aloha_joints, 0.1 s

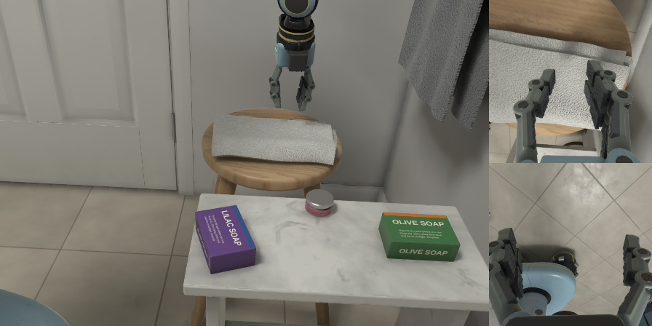R joints 51 0 47 0 -91 0, 628 -242 605, -1 0 -100, 0 -100 0, 104. L joints -42 70 61 90 -39 -71, 81 766 527, -12 14 -98, 62 79 4, 36. Torso joints 287. Camera 645 97 955, -60 58 -56, 68 73 4
[-0.737, 1.227, 1.065, 1.564, -0.688, -1.238, 0.34, 0.892, 0.003, 0.820, 0.004, -1.586, -0.003, 1.00, 0.287]

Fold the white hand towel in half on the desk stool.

[-0.839, 1.281, 1.223, 1.501, -0.619, -1.108, 0.34, 0.891, 0.002, 0.821, 0.004, -1.586, -0.003, 1.00, 0.287]
